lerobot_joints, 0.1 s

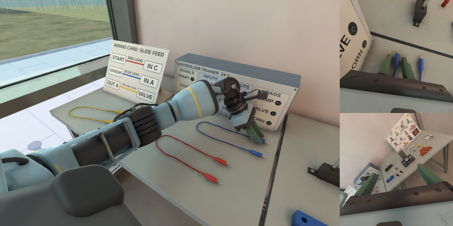R joints 131 121 -13 132 -52 90 56, 190 -402 412, 91 4 -42, -15 -89 -42, 110. L joints 98 22 -50 51 -88 75 -60, 703 131 16, 16 -69 -71, -97 -22 0, 28. Torso joints 357. Base. Head 45 36. Camera 192 61 424, 57 57 -59, 70 -71 0
{"right_j1.pos": 131.2, "right_j2.pos": 120.9, "right_j3.pos": -13.2, "right_j4.pos": 132.5, "right_j5.pos": -52.4, "right_j6.pos": 89.7, "right_j7.pos": 56.0, "right_grip.pos": 100, "left_j1.pos": 97.9, "left_j2.pos": 21.6, "left_j3.pos": -50.2, "left_j4.pos": 51.2, "left_j5.pos": -87.7, "left_j6.pos": 74.6, "left_j7.pos": -60.1, "left_grip.pos": 26, "t1.pos": 357.4, "forward.pos": 0.0, "left.pos": 0.0, "turn_left.pos": 0.0, "pan.pos": 44.8, "tilt.pos": 36.3}

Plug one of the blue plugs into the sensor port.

{"right_j1.pos": 131.0, "right_j2.pos": 120.8, "right_j3.pos": -13.1, "right_j4.pos": 132.5, "right_j5.pos": -52.5, "right_j6.pos": 89.6, "right_j7.pos": 56.1, "right_grip.pos": 100, "left_j1.pos": 98.0, "left_j2.pos": 21.3, "left_j3.pos": -50.5, "left_j4.pos": 50.6, "left_j5.pos": -87.9, "left_j6.pos": 74.7, "left_j7.pos": -60.2, "left_grip.pos": 0, "t1.pos": 357.2, "forward.pos": 0.0, "left.pos": 0.0, "turn_left.pos": 0.0, "pan.pos": 44.8, "tilt.pos": 36.3}
